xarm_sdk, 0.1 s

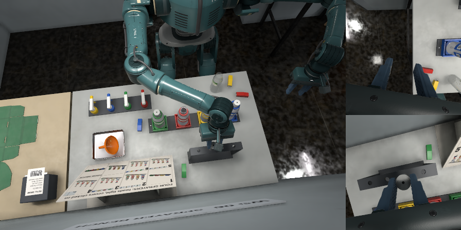R 612 -5 256, 31 0 -95, 0 -100 0, 25. L 434 375 254, 14 -4 -99, -26 -97 0, 40. Base. Camera 749 -167 1021, -34 3 -94, 13 99 -1
right.set_servo_cartesian([611.5, -4.8, 256.3, 179.9, -18.2, 0.0])
right.set_gripper_position(196)
left.set_servo_cartesian([434.2, 374.5, 254.0, -180.0, -8.1, -14.8])
left.set_gripper_position(311)
base.move(0.0, 0.0, 0.0)

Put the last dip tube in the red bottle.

right.set_servo_cartesian([612.5, -4.8, 281.3, 179.9, -18.2, -0.1])
right.set_gripper_position(171)
base.move(-0.2, -0.3, 0.0)
